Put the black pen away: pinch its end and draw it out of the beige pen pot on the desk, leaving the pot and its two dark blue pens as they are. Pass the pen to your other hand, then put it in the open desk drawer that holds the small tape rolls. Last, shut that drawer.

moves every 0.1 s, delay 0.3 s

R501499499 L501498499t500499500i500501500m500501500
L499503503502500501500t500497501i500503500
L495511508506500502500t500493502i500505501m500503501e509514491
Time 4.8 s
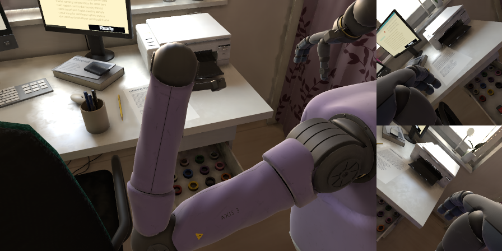C540 R583590413501600503472498596083t517489604i526592607m507592607e647562436 L494595368494600501532503405082t517511604i526408607m507408607e488614307

L489520515511500502500t500499500i500502500m500502500e516520482
L483526522514500503500t500499500e521527481
L480529527515499504500t500501500i500501500m500501500e522531490
L479527530515498504500e520529497
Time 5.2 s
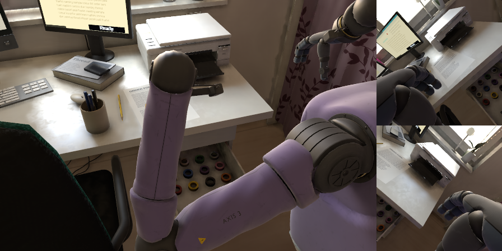C540 R583590413501600503472498596083t517489604i526592607m507592607e647562436 L491600372493599509531511406079t517506606i526411607m507411607e491619303

R502499500 L477524532513497504500t500496501
L475520535512496504500t500491502i500504500m500502500
L474516536510496503500t500495501i500502500m500501500
L473512535508495502500t500487502i500510501m500505501
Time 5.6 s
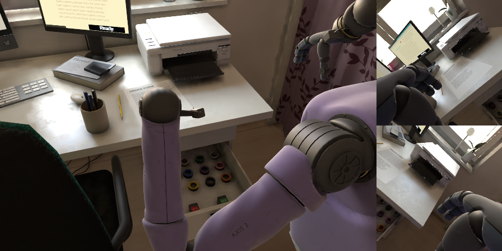C540 R583590413501600503472498596083t517489604i526592607m507592607e647562436 L481612385487595529533532411079t517507606i526412607m507412607e499630301

L472507535505494502500t500499500i500503500m500501500
L471503537503494501500t500488501i500510500m500505500
L469499537500494500500t500503499i500501499m500499499
L467495536498494499500t500489500i500511500m500504500
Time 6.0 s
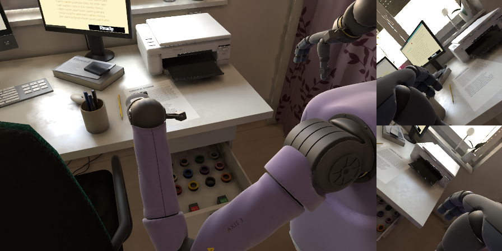C540 R583590413501600503472498596083t517489604i526592607m507592607e647562436 L469619401482591538538542417064t517496608i526417608m507417608e497631306

L469491532497494499500t500506499i500502500m500500499
L473490527496494498500t500495500i500509500m500504500
L476489523495495498500t500508498i500498499m500498499
L476489520495495498500t500505499i500501500m500499500
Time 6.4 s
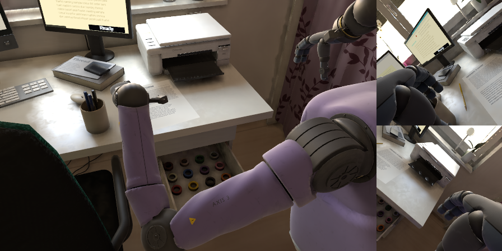C540 R583590413501600503472498596083t517489604i526592607m507592607e647562436 L456619416480592534545540420054t517492607i526422607m507422607e487620317

L476489517495496498500t500506499i500497500m500497500
L478490517494497498500t500503499e501500547
L478490517494497497500i500501500m500501500e505501554
L476490518493497497500t500494501i500506500m500503500e508493558
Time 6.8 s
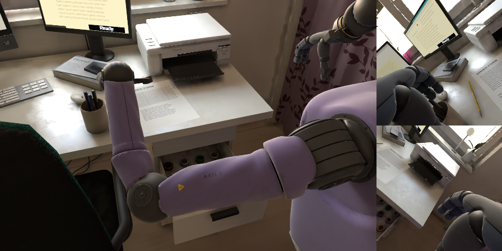C540 R583590413501600503472498596083t517489604i526592607m507592607e647562436 L445615426481595525551531420060t517498606i526422607m507422607e483611330

L474488518493497497500t500497501i500502500m500501500e509480557
L476490516493498497500t500491500i500506499m500503499e508470550
R501499499 L479492513494498497500t500501500i500502500m500501500
L483494509494498498500t500495500i500506500m500503500
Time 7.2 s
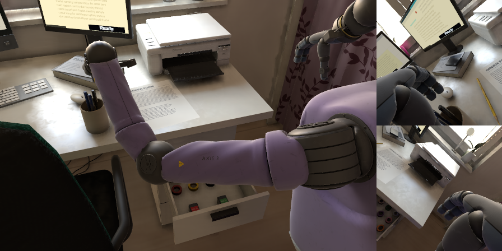C540 R583590413501600503472498596083t517489604i526592607m507592607e647562436 L434612433486598515556520420056t517496606i526424607m507424607e485608353

L490495504t500504499i500498500m500498500
L497497500499500500500i500497500m500497500
hold
hold
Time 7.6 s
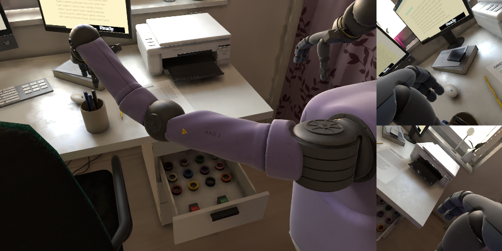C540 R583590413501600503472498596083t517489604i526592607m507592607e647562436 L426610438489599507558512419050t517492606i526426607m507426607e488594366

L502498499
hold
L502502498t500494500i500505500m500505500
L503509498
L503517498t500487500i500512500m500512500
L503520499t500498500i500501500m500501500
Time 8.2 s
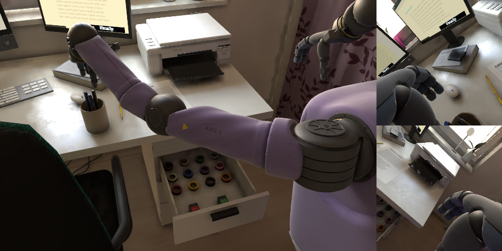C540 R583590413501600503472498596083t517489604i526592607m507592607e647562436 L426610438489599507558511419057t517496605i526423607m507423607e488594366

L503519498t500495500i500503500m500501500
L502516498i500505500m500505500
L501513499i500505500m500505500
L502509499t500496500i500506500m500506500
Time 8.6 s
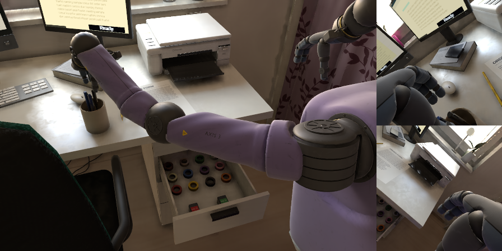C540 R583590413501600503472498596083t517489604i526592607m507592607e647562436 L426618438489599506558511419041t517488606i526431607m507431607e488600364

L502506499t500499500i500501500m500501500
Lt500497499i500503499m500502499
Lt500498500i500501500m500501500
Lt500498500i500503500m500502500
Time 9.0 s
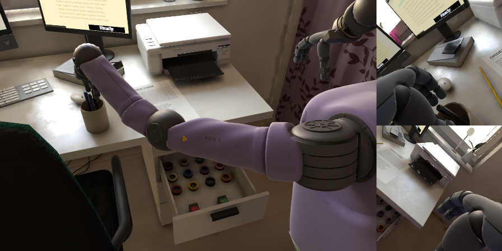C540 R583590413501600503472498596083t517489604i526592607m507592607e647562436 L426624438489599506558511419032t517484606i526436607m507436607e488603363

Lt500498500i500503500m500503500
Lt500496500i500505500m500505500
Li500505500m500505500
Lt500496500i500505500m500505500
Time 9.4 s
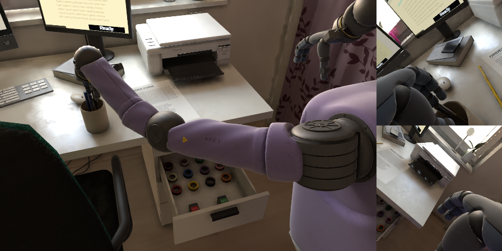C540 R583590413501600503472498596083t517489604i526592607m507592607e647562436 L426625438489599507558511419027t517482605i526439607m507439607e488603363

Lt500497500i500505500m500505500
Lt500496500i500505500m500505500
Li500505500m500505500
Lt500496500i500505500m500505500
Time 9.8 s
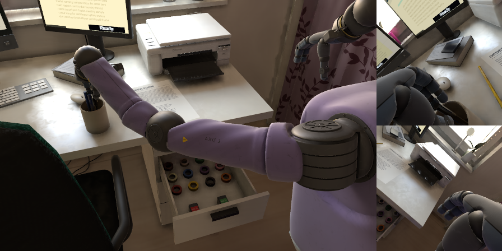C540 R583590413501600503472498596083t517489604i526592607m507592607e647562436 L426624438489599507558511419017t517477605i526445607m507445607e488603363

Lt500496500i500505500m500505500
Lt500496500i500505500m500505500
Lt500496500i500505500m500505500
Lt500498500
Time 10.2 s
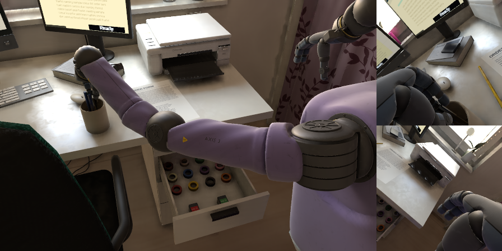C540 R583590413501600503472498596083t517489604i526592607m507592607e647562436 L426624438489599507558511419006t517473605i526451607m507451607e488603363

Lt500497499i500502499m500500499
Lt500493498i500503498m500501499
hold
Lt500492498i500506498m500503499
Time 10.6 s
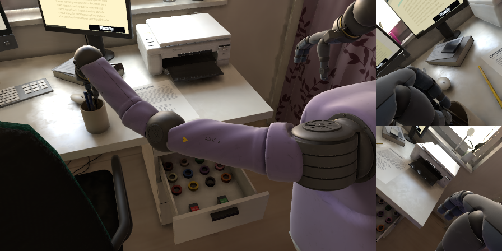C540 R583590413501600503472498596083t517489604i526592607m507592607e647562436 L426624438489599507558511419002t517472606i526454607m507454607e488603363

hold
hold
hold
hold
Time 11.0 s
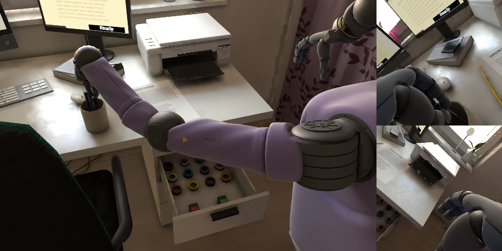C540 R583590413501600503472498596083t517489604i526592607m507592607e647562436 L426624438490599507558511419000t517470605i526455607m507455607e488603363

hold
L503497498
L504496498
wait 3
R497502501499499502500 L502491498
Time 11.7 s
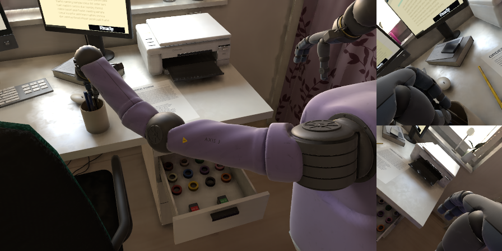C540 R583590413501600503472498596083t517489604i526592607m507592607e647562436 L427624438489599507558512419000t517470605i526455607m507455607e488603363

R492505503498498503500e504500502 L503482498
R487507506497498504500e505499502 L504469497502500502500
R483508508497497506500e505497501 L505459495503500503500
R481510508497496507500e505500502 L505453492505500503500
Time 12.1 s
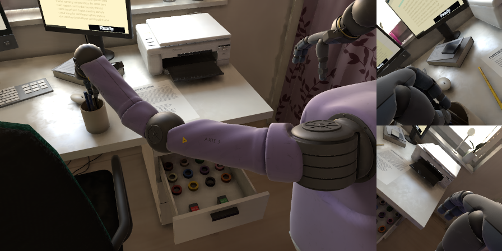C540 R581592414499600501470499596083t517489604i526592607m507592607e648562436 L427621437490599507558511419000t517470605i526455607m507455607e488602363

R481511508496496507500t500501500i500499500e503502502 L506453492506500503500
R480511509496497507500t500505502i500496501m500498501e501507503 L511454492506500502500
R481511509496497506500t501500500i500499500m500499500 L519459491506500500500
R481510508496497506500t500500501i500499500m500499500 L533474491507500495500
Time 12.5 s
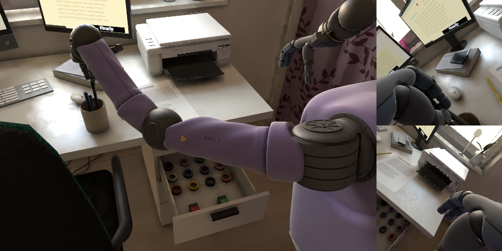C540 R572596417491599496466501594083t517489604i526592607m507592607e649562437 L428603435485598513557520420000t517470605i526455607m507455607e486598361

R480511507496496507500t500501500i500501499m500501499 L545493492507501490500
R480511509497496507500t500502501i500498500m500498500 L551505493506501487500
R481510510496497507500t500503501i500496500m500496500 L552508493506501486500
R481510509496497507500t500507502i500496501m500498501 L552510492507501485500
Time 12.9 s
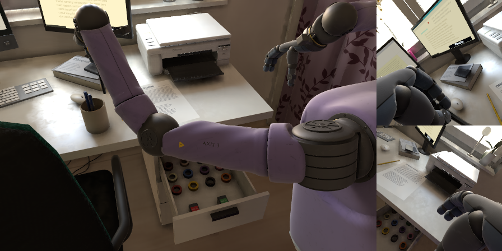C540 R563601421482598489461503592083t517491605i526590607m507590607e648568438 L441592432491597523558524422000t517470605i526455607m507455607e485602355

R481510508496497506500t500503500i500496500m500496500e496509500 L553512491507502484500
R481510508497497506500t500509502i500494501m500497500e497502499 L552515489507502484500
R481510508497496507500t500501499i500497499e496502499 L550516488507501483500
R481511508496496507500i500497500m500497500e494508499 L549518490507501483500
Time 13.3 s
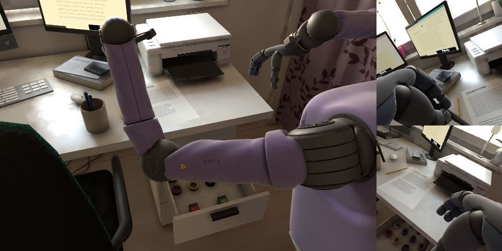C540 R554607425474595482456505590075t517496606i526587607m507587607e647573439 L463596429511594532562519423000t517470605i526455607m507455607e487615349

R481511509496497506500i500496500m500496500 L549519492508502483500
R481512509496497506500t500501499 L550519491508502482500
R480512509496497507500t500508501i500494500m500497500 L550519490508502482500
R480511509496497507500t500505500i500497499m500497499 L550518491508502483500
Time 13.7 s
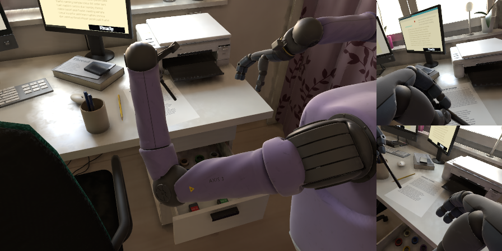C540 R545612429467591475451506587069t517498606i526582607m507582607e644576438 L484603425533584542564513424000t517470605i526455607m507455607e495632345

R481511509497497506500t500511501i500493500m500497500 L547518492507501484500
R485509507498497505500t500501500i500497500m500497500 L539515493506501486500
R490506505498498504500t500510500i500492500m500495500 L529512495505501490500
R495502502499499503500t499497499i500499500m500500499 L516506497502501495500
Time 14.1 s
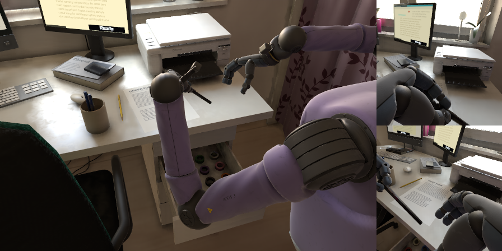C540 R536617433460586468446506584057t517505606i526578606m507578606e640584437 L505610422553568551565505424000t517470605i526455607m507455607e510648341

Ri500501500m500501500
L502499499
hold
Rt500499500
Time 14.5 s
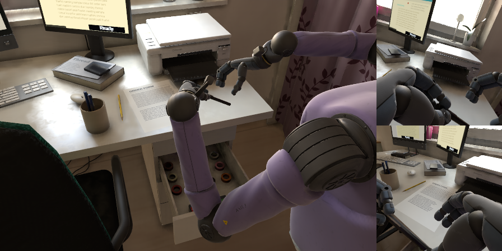C540 R532619434458584466444505583052t517507606i526575606m507575606e639587436 L512613420560560553565502424000t517470605i526455607m507455607e517654339

hold
R502497499
L500499500
R502497499
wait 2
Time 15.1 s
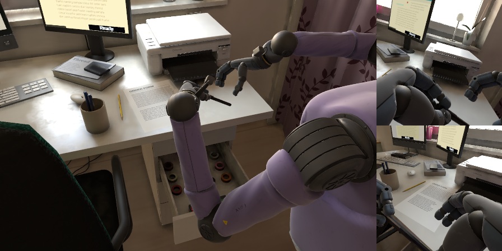C540 R532619434458584466444505583056t516504605i526576607m507576607e639587436 L512614420560560552564502424000t517470605i526455607m507455607e517654339

hold
R497505493499500502500t500506500i500495500m500495500
R493512488498499504500t500511500i500489500m500489500
R491516487498499504500t500504500i500495500m500495500
R492515489t501509499i500494499m500497499
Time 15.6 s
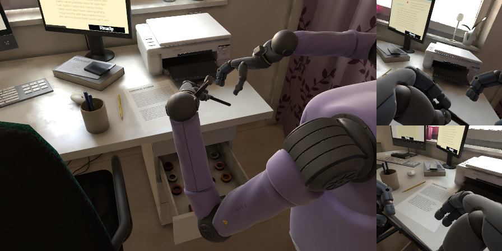C540 R532619434457584466444505583056t516504605i526576607m507576607e639588436 L512614420560560552564502424000t517470605i526455607m507455607e517654339

R494511491t500503500i500495500m500495500
R496508494t500508500
R498504497t500503500i500495500m500495500
R500500498t500503500i500496500m500496500
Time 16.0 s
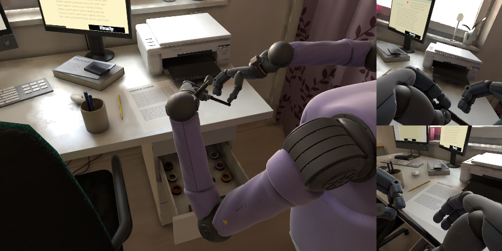C540 R528626429454581464443505582039t517514605i526568606m507568606e636593434 L512614421560560552564502424000t517470605i526455607m507455607e517654339

Rm500499500
Rt501515497i500489497m500494499
Rt500502500i500499500m500499500
R501498501t501508498i500493498m500496499
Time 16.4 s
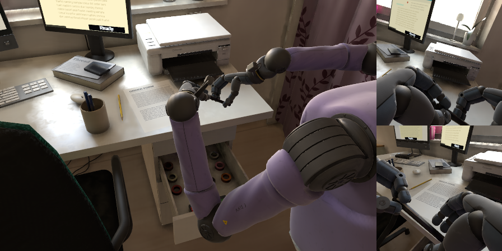C540 R527628428454581464443505582028t517518605i526561607m507561607e635593433 L512614420560560552564502424000t517470605i526455607m507455607e517654339

R500498502t499500502i500497501m500497501
Rt500501501
Rt499500501i500497501m500497501
Rt500504500i500495500m500495500
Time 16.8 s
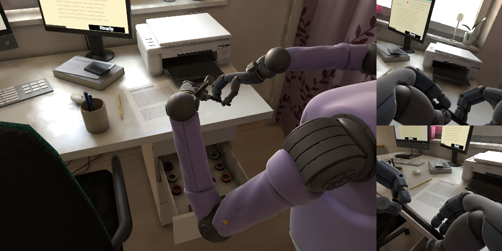C540 R527628429454581464443505582015t517526604i526557606m507557606e635593433 L512614420560560552564502424000t517470605i526455607m507455607e517654339

Ri500495500m500495500
Rt500504500i500495500m500495500
Rt500499500i500500499m500495500
Rt500503499i500498499m500499499
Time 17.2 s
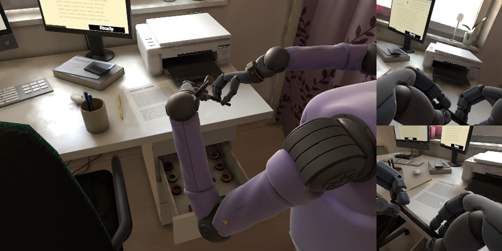C540 R527628429454581464443505582009t517527606i526552607m507552607e635593433 L512614420560560552564502424000t517470605i526455607m507455607e517654339

Rt501508498i500496498m500498499
Rt501510497i500496498
Ri500495498m500497499
Li500504498
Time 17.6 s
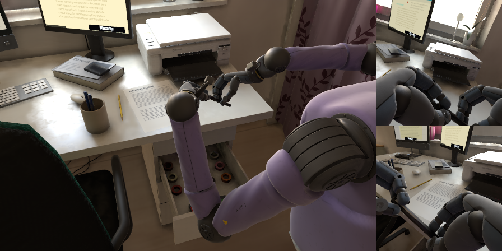C540 R527628429454581464443505582007t517527606i526550607m507550607e635593433 L512614420560560552564502424000t517470605i526455607m507455607e517654339

Lt500500499i500498499m500496500
Lt500511500i500485500m500486500
Lt500519500i500477500m500477500
Lt500518501i500479500
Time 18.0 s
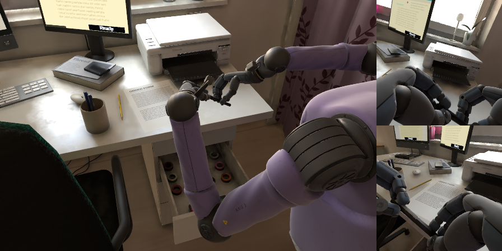C540 R527628429454581464443505582006t517529605i526550607m507550607e635593433 L512614420560560552564502424000t517470605i526455607m507455607e517654339

Lt500511500m500488499
Li500495500
hold
hold
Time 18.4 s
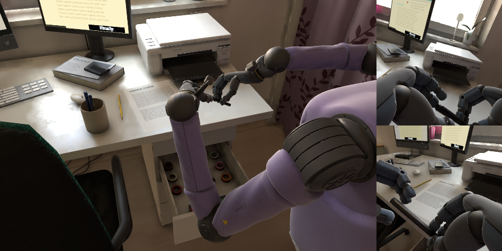C540 R527628429454581464443505582006t517529605i526550607m507550607e635593433 L512614420560560552564502424038t517487606i526433607m507433607e517654339

hold
L500497499
Re500498500 L493492493
L486488485501500501500t500498500i500501500
L485495473504501505500t500495500i500503500m500502500
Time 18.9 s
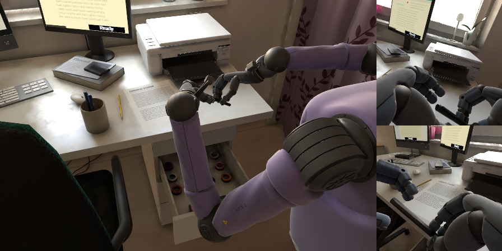C540 R527628429454581464443505582006t517529605i526550607m507550607e635593433 L512614420560560552564502424044t517489605i526430606m507430606e517653339

R502500499 L487507464506502509500t500495500i500505500m500505500
R505505497502499498500 L494519459507503512500t500496500i500505500m500505500
R508512496504498494500 L500527459508503515500i500501500m500501500e540519463
R511520494507496490500 L503532459509503516500t500494499i500503499m500501499e550518465
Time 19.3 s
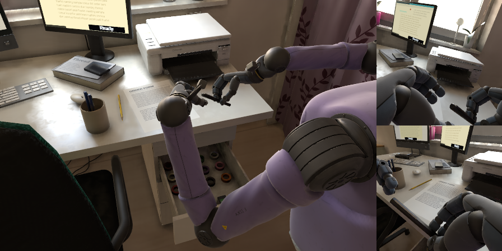C540 R527628429454581464443505582006t517529605i526550607m507550607e635593433 L506613410556562555563511423038t517486605i526432606m507432606e517654331

R513525491508495488500 L503534460509503515500t500496500i500505500m500505500e551513465
R514529490509495487500e495509496 L503534460509503515500e546503453
R514529491509494487500e494514494 L503533459509503516500t500497501i500509501m500509501e540492443
R514528491509494487500e494517493 L503533459509503516500i500505500m500505500e535484444
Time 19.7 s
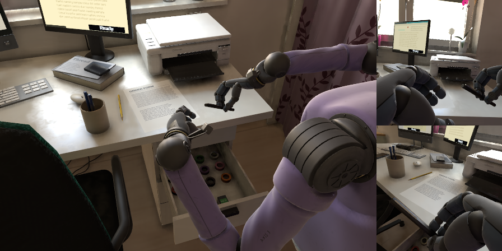C540 R531636427467589469440505580006t517529605i526550607m507550607e634593433 L506627392545566561555533424029t517481605i526436606m507436606e536661315

R513527491509495487500e493516492 L502532461509503515500t500496500i500505500m500505500e531483454
R511524492508496489500e493515492 L501527468508503513500t500495500i500505500m500505500e526489474
R508517494506497492500e495514493 L502520476506502510500t500495500i500504500m500504500
R505508497503498496500t500507498i500494497 L502510487503501506500t500495500
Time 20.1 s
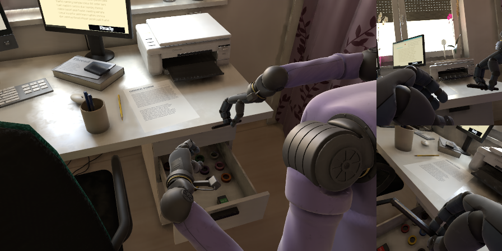C540 R537649424487597480435507575006t517529605i526550607m507550607e632599430 L507642375532566568542554428019t517478606i526444607m507444607e553656293

Lt500497499i500503499m500502499
R501499500 L501499500t500499500i500501500m500501500
Lt500499500i500499500m500499500
Li500499500m500499500
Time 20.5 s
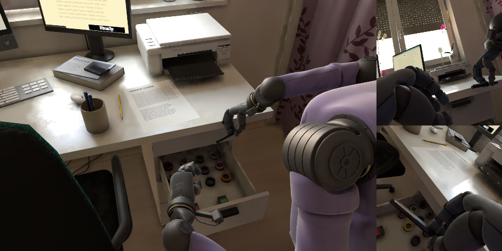C540 R540654423495599485433508574006t517529605i526550607m507550607e631603428 L507648369527564571536562430009t517473606i526448606m507448606e559655291

R501498499
R501500499e500506499 L501500499
R501505499e500518499 L501504499e498502497
R502512499e500531500 L501510499499500500500e497507496
R502517500e500539502 L501517500e498513498
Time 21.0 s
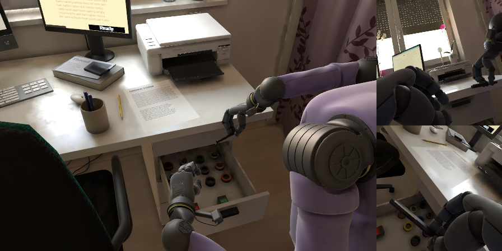C540 R539654422495599485433508574006t517528605i526550607m507550607e631603428 L507648369527565571535562430009t517472606i526448606m507448606e559655291

R501522501500500500500e499543502 L501521501e500516500
R501526500e498544501 L501526500e501517502
R501525499500500500500e498541501 L501525499e501517503
R501521499e498536502 L501521499e501517503
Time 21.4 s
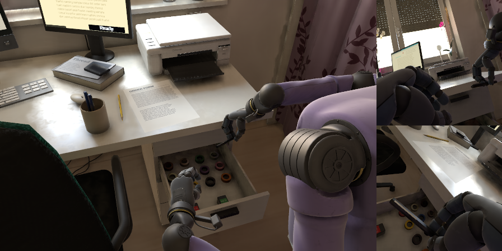C540 R540662423495599485433508574006t517528605i526550607m507550607e631619429 L507656369528565570535561429009t517472606i526448606m507448606e559659290

R500519499e497534502 L501519499e500517503
R501520499e497534503 L501519499e500517503
R501520499e497534503 L501520500e500517504
R501520500e497534502 L501520500500500500500e501517504
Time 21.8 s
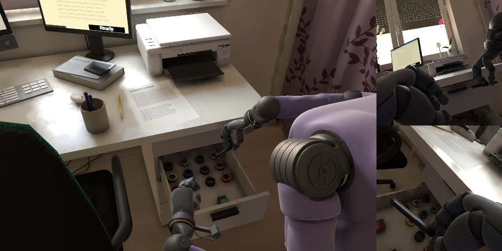C540 R540673423495599484433508574006t517528605i526550607m507550607e630635430 L507666369528565571535561429009t517472606i526448606m507448606e560666291

R501519499e497533502 L501519499e501517505
R501519499e497533502 L501519499e501517505
R501518499e496532502 L501518500e500517505
R501518499e496533501 L501518499e500517505
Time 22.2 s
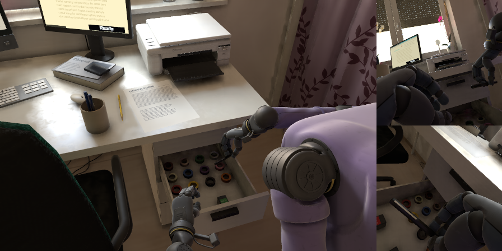C540 R540682423495599484433508574006t517528605i526550607m507550607e629650431 L507676369528565570536561429009t517472606i526448606m507448606e561673292

R501519499e496534499 L501519499e501518506
R501519499e496535497 L501520499e501518506
R501518499e496535496 L501519499e501517506
R501514499e495533496 L501515499e501516505
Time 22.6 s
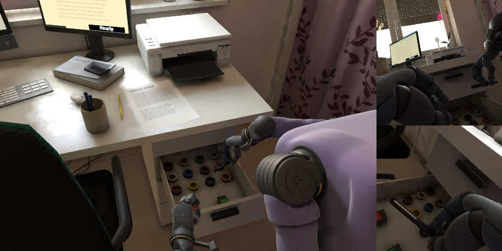C540 R540691423495599484433508574006t517528605i526550607m507550607e627664431 L507684369528565570535561429009t517472606i526448606m507448606e562681294

R500508499e495527495 L501508499501500500500e500513504
R501502499501500500500e496517492 Le499508503
R501498499e499507494
hold
